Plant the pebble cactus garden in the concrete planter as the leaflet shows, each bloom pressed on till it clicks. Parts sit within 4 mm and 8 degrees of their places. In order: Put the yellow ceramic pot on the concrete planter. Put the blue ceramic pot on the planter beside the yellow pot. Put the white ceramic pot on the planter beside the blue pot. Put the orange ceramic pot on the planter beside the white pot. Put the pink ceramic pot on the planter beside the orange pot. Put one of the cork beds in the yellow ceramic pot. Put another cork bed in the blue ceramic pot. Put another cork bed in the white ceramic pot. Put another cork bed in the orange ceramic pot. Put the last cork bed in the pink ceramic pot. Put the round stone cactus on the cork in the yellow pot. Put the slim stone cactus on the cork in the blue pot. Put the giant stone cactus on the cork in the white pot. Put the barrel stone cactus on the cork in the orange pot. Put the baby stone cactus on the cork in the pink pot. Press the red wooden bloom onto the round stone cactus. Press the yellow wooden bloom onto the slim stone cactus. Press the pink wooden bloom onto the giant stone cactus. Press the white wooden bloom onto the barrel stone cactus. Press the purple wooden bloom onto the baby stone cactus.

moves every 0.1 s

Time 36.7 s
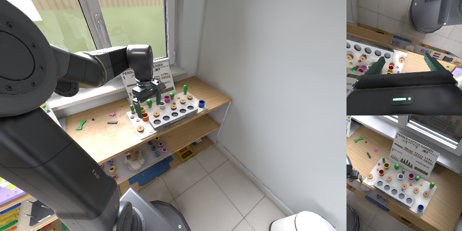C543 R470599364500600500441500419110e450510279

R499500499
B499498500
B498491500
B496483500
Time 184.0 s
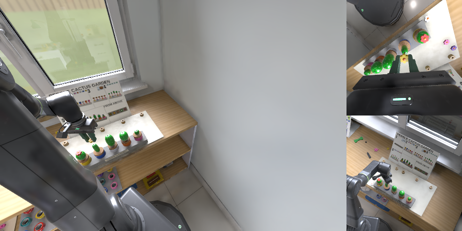C543 R395635346500600500400500495021e428514287

R498514494
R500508498
hold
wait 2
R500500500
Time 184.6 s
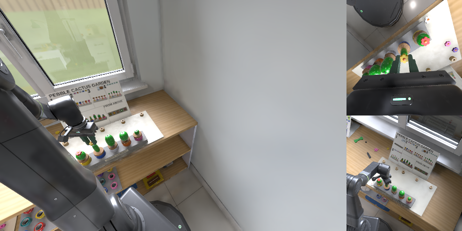C543 R395638346500600500400500496021e426515288

R500502500
R500504500500501500500
R501505499
R501505499
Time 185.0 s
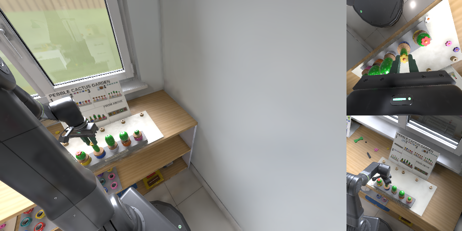C543 R395640346500600500400500497021e426515289

R500505499
R500505500
R500503500
R500502499
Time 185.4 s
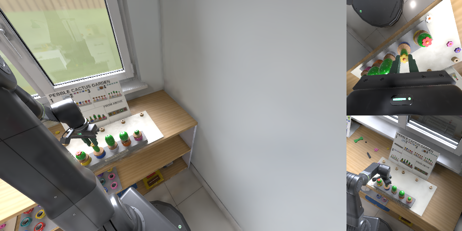C543 R395641346500600500400500497021e425515290

hold
hold
R500500499500500500514
R500499499500500500512
hold
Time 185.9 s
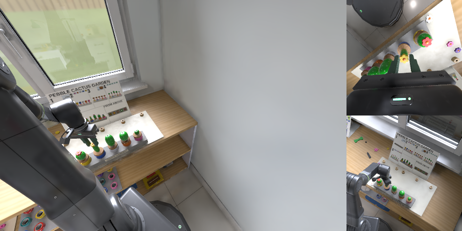C543 R395641346500600500400500497028e425515290

hold
hold
R500498500
R500492500
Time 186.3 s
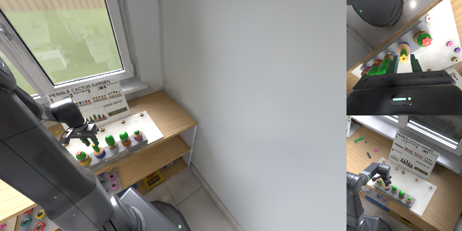C543 R394641346500600500400500497033e425515290

R499485499
R493482499500498500500
R484484499500496500500
R469491500500493500500
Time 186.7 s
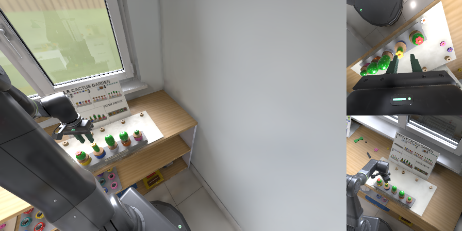C543 R389634346500600500400500492033e426514287

R455499501500490500506
R448505501500488500500
R447508501500488500500
R448512500500488501500
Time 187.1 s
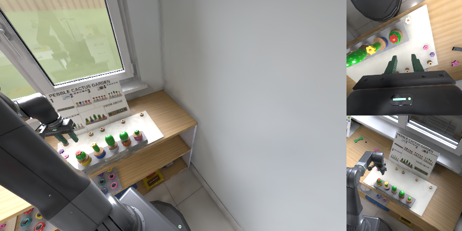C543 R370636347501600500403501477039e414519291

R449517500500487501500
R454523501500488501500
R461529501500489501500
R469535500500489501500
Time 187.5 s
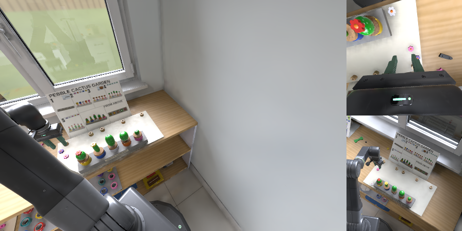C543 R347648347500600500409500458039e399528296

R477539500500489501500
R486540500500490501500
R492537500500492501500
R496526500
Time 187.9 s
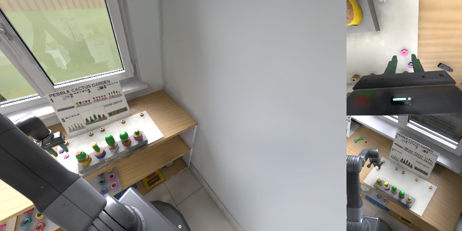C543 R342663347500600500415500447039e387538301

R499516500500499500500
R501507499
hold
hold
hold
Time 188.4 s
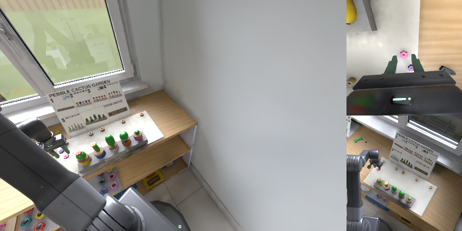C543 R341668347500600500416500446039e384540303

R501507500501501500500
R501513500501502500500
R501513500
R501509500
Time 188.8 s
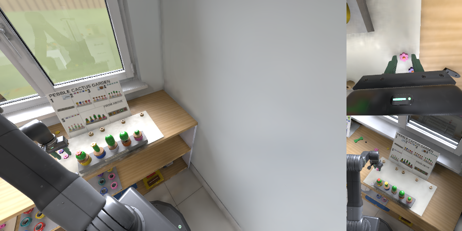C543 R341672347500600500415501447039e383543304

hold
R501501499
R500500500500500500475
hold
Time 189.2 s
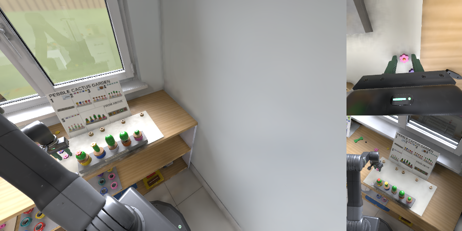C543 R341673347500600500415501447039e382544304

R501499500
hold
hold
hold
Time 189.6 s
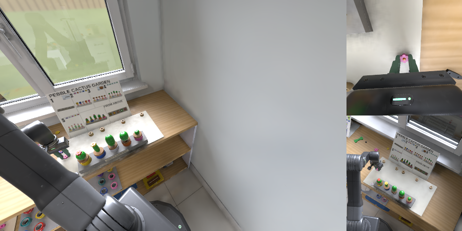C543 R341673347500600500415501447021e382543304

R502491499
R505480500500500501490
R515469501500496501500
R526463503500492500500
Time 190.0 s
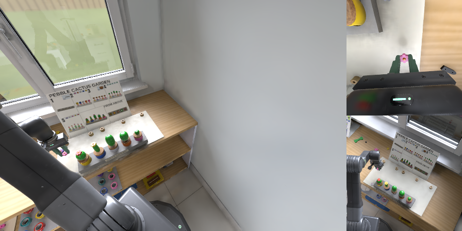C543 R344666347499600501416500445021e387538302

R536462504500490499500
R542465505500490499500
R546468506500490500500
R548470506500490500500
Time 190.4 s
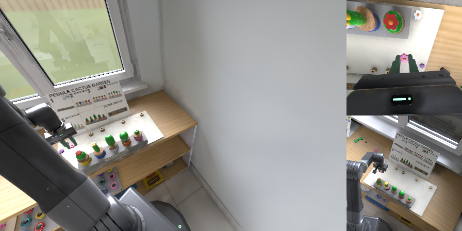C543 R364649350499600501427500432021e403526298

R549472506500490499500
R549474506500490499500
R549475506500489499500
R550475506500489499500
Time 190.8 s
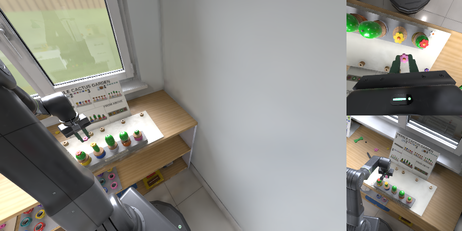C543 R386637353499600500439500421021e419518294

R551477506500490499500
R551481506500490499500
R545488506500491500500
R537496504500493499500
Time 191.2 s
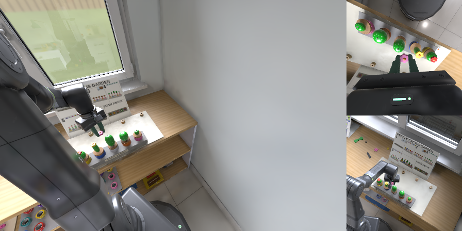C543 R406630356499600500451500413021e432514289

R523504503500496499500
R510509501500498499500
R503507500
hold
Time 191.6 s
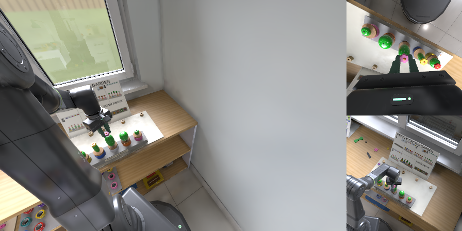C543 R411633356500600500453500412021e433514290

hold
hold
R500501500
R500503500
R500505499
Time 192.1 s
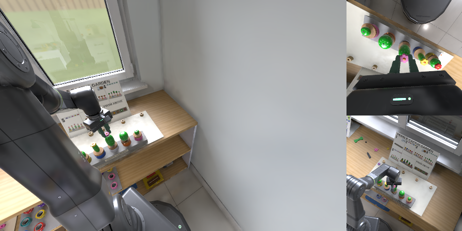C543 R411634356500600500453500412021e432514291

R500505499
R500505499
R500506499
R500505499
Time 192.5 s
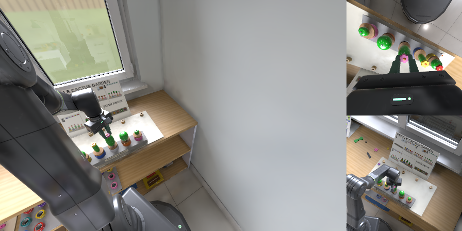C543 R410637356500600500453500412021e431515292

hold
hold
R501500499500500500515
R501500499500500500512
hold
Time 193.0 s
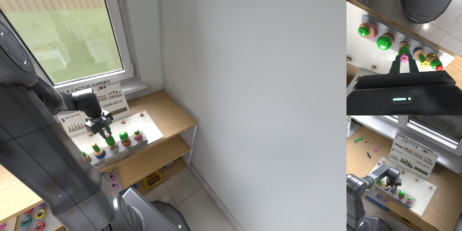C543 R410637356500600500453500412021e432515292

hold
hold
R500498499
R500491499
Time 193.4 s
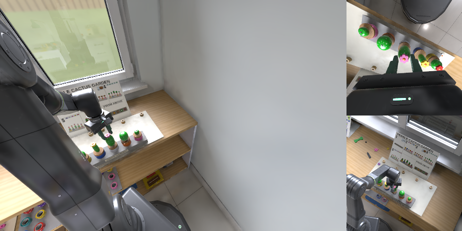C543 R411636356500600500453500412033e432514292

R499483499
R494481495500498500500
R488482488500494500500
R476487479500489500500
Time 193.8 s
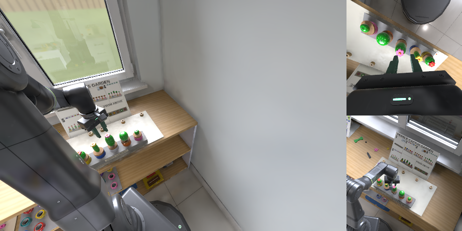C543 R406628353500600500459500409033e434513286

R466493471500484500506
R462499466500482500500
R461502466500481500500
R462505467500481500500
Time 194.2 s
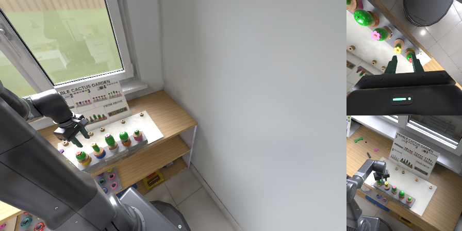C543 R390628339501600501486501401039e432512280

R464510468499482501500
R467517471499483501500
R471524475500483501500
R476532479500483501500
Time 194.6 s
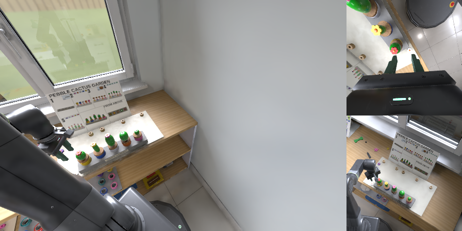C543 R376637327500600501512501401039e424513279

R480538483499482500500
R485545487499482500500
R489548490500482501500
R494545494500485501500
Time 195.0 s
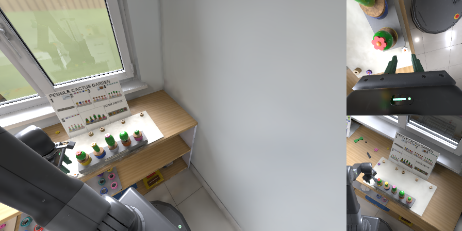C543 R370656322500600500538500408039e408520285

R497539497500489501500
R500528498500494500500
R501517499
R500507500
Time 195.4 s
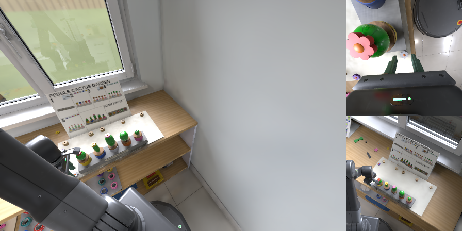C543 R369668321501600500545500411039e397526289

hold
hold
R501499499
R501501499
R501507500
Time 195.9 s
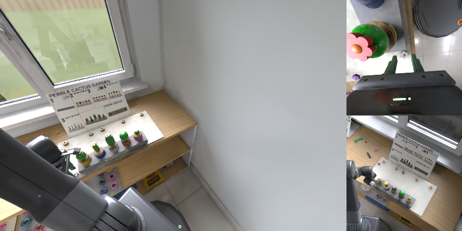C543 R369668321500600500545500411039e396527290

R501513500500501501500
R501513499
R501509499
R501504500
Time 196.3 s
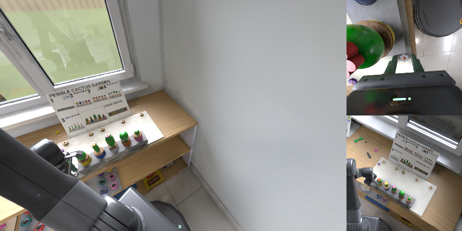C543 R369673321500600500544500410039e393530292

hold
hold
R501499499500500500475
hold
hold
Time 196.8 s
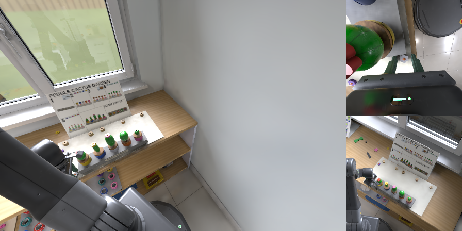C543 R369673321500600500544500410038e392530292

R500500500
hold
hold
hold
R501499500500500500490
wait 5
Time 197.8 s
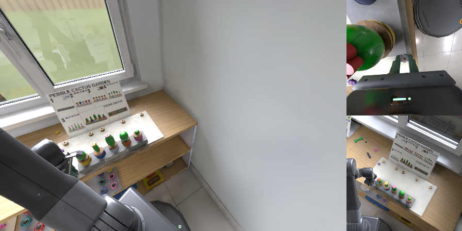C543 R369673321500600500544500410021e392530292

R501491499
R501480499
R501465499
R501453500
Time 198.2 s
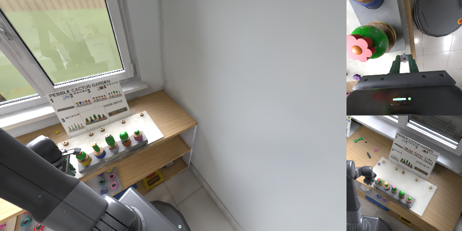C543 R369665321500600500544500410021e399525288

R504450503500503500500
R509453506500506500500
R516458511500510499500
R522463517500514499500
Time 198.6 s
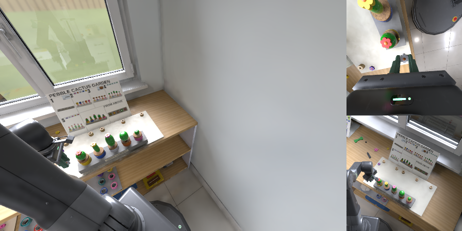C543 R373644324500600500536500407021e417516282

R529468523500516500500
R536473528500518500500
R540480531500519499500
R542485533500518499500
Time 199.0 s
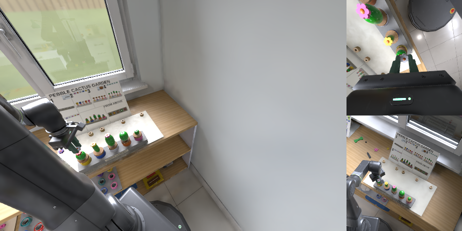C543 R388632336499600500510500401021e429512280

R543489534501518499500
R544491535501519500500
R544495535500519500500
R544498534500518499500
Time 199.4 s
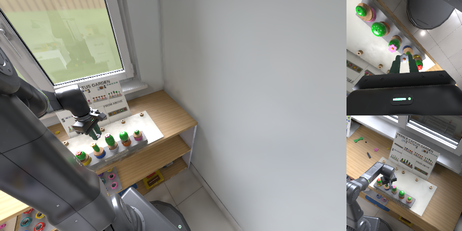C543 R406628351499600500482499402021e435512284

R542504533501517499500
R538510530501517499500
R529518523500515499500
R520523516500512499500
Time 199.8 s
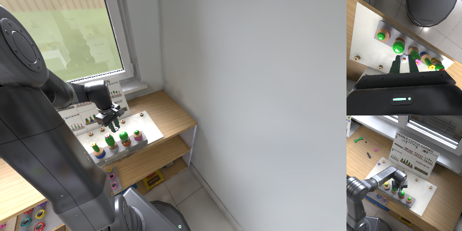C543 R422632363499600500458499409021e436514293

R511521509501507499500
R505516503501503500500
R501508500
R500502499
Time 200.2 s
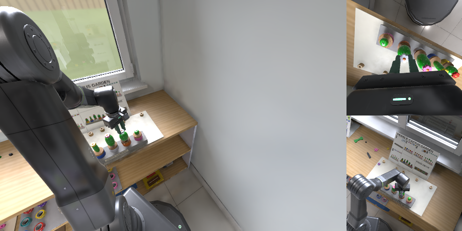C543 R426639366500600500452500412021e435516299

hold
hold
R500501499
R500502499
R500504499500499500500
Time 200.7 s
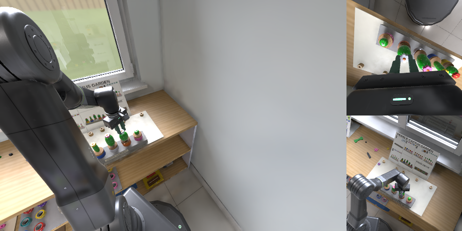C543 R426640366500600500452500412021e435516300

R500505499
R500505499
R500505499
R500505499
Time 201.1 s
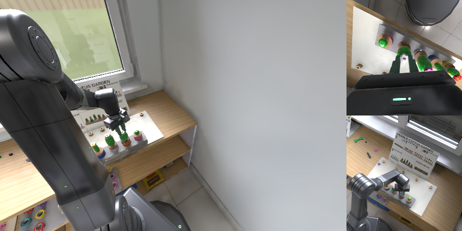C543 R426642366500600500453500412021e434517301

hold
R500502499
hold
hold
R500501499500500499514
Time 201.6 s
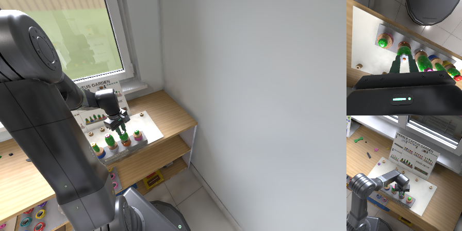C543 R426642366500600500453500412021e434517302

R500500499500500499512
hold
hold
hold
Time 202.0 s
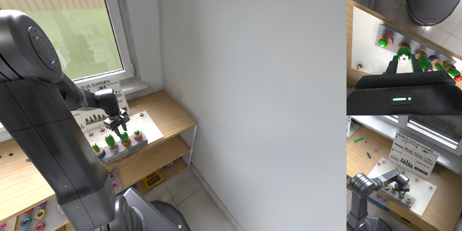C543 R426642366500600500453500412035e434517302

R500498499
R500491499
R499483499
R494475499
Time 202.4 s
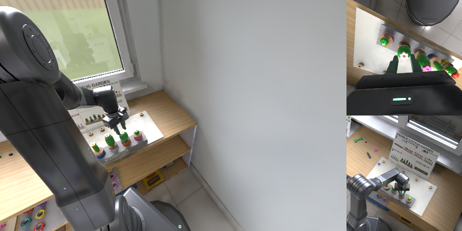C543 R425637366500600500453500412033e435516299

R489470498500501500500
R481473497500502500500
R473481496500502500506
R464492495500503500500
